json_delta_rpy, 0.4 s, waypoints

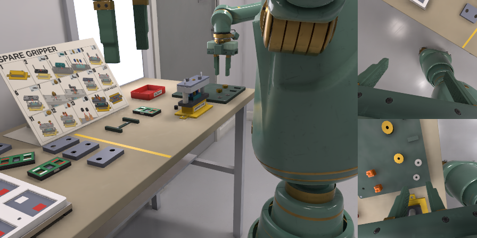R 301 -460 102, 0 0 -100, -96 26 0, 33. L 338 334 323, 0 0 -100, 0 -100 0, 110. Base. Camera 118 826 400, 26 -90 -35, -96 -26 -4

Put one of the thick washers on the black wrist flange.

{"right": {"position": {"x": -17.5, "y": -27.9, "z": -59.9}, "rotation": {"roll": -0.1, "pitch": -0.1, "yaw": 0.0}}, "left": {"position": {"x": 0.3, "y": 0.2, "z": -0.1}, "rotation": {"roll": 0.1, "pitch": 0.0, "yaw": 0.0}}, "base": {"forward": 0.0, "left": 0.1, "turn_left": 0.0}}
